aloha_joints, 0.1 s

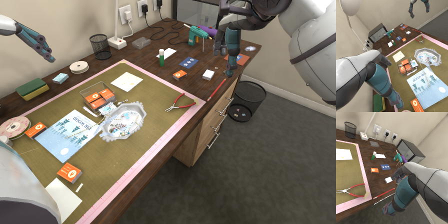R joints 108 11 -61 100 53 -88 33, 728 205 180, 1 -1 -100, 74 67 0, 96, tips 21 0 153, 30 116 155, 6 116 154. L joints -8 47 89 133 89 -98 0, 316 601 210, 0 0 -100, -100 0 0, 119, tips 21 14 152, 30 -130 154, 6 -130 154. Torso joints 281. Camera 240 48 476, 53 41 -74, 61 -79 0
[-0.137, 0.816, 1.553, 2.321, 1.559, -1.715, -0.004, 1.00, 0.021, 0.014, 0.152, 0.030, -0.130, 0.154, 0.006, -0.130, 0.154, 1.890, 0.189, -1.058, 1.743, 0.922, -1.530, 0.583, 0.81, 0.021, 0.000, 0.153, 0.030, 0.116, 0.155, 0.006, 0.116, 0.154, 0.281]

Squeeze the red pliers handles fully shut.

[-0.137, 0.816, 1.554, 2.320, 1.559, -1.716, -0.005, 1.00, 0.021, 0.013, 0.152, 0.030, -0.130, 0.154, 0.006, -0.130, 0.154, 1.856, 0.155, -1.076, 1.730, 0.972, -1.458, 0.444, 0.81, 0.021, -0.001, 0.153, 0.030, 0.117, 0.155, 0.006, 0.116, 0.154, 0.280]
